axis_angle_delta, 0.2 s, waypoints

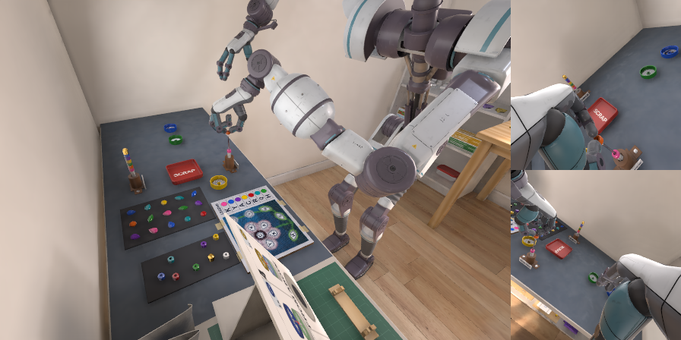R 483 -497 261, 0 0 -100, 100 0 0, 119, tips 21 -13 152, 30 130 154, 6 130 155. L 681 -238 148, 0 0 -100, -92 38 0, 0, tips 24 -44 133, 27 -71 136, 9 -56 79. Base. Camera 1036 446 557, -46 -66 -59, -83 55 3

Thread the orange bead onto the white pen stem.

right position: 0.0 0.0 0.0
left position: 0.0 0.0 -0.7; gripper: 0.0; thumb: 0.1 -0.8 -0.4; index: 0.1 0.7 -0.4; middle: 0.0 0.1 0.1
base: 0.0 0.0 0.0
